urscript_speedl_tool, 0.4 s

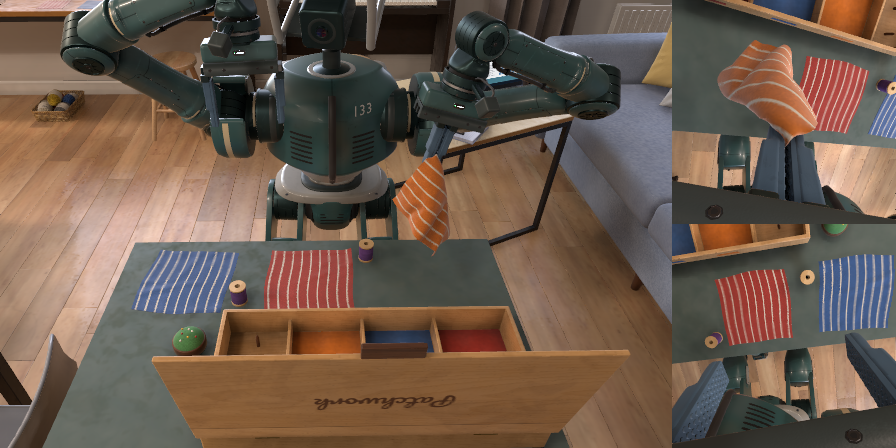R -142 371 753, 3 99 -10, -99 1 -10, 95. L 163 445 741, -26 96 -9, -97 -26 -2, 2. Base. Camera 746, 0 62 79, 100 0 0

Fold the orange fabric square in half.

speedl(in_tool([-0.019, -0.078, 0.053, 0.07, 0.33, -0.28]), a=5) # right
rq_move(65) # right
speedl(in_tool([0.000, 0.000, 0.000, 0.00, 0.00, 0.00]), a=5) # left
rq_move(255) # left
set_base([0.000, 0.000, 0.000])
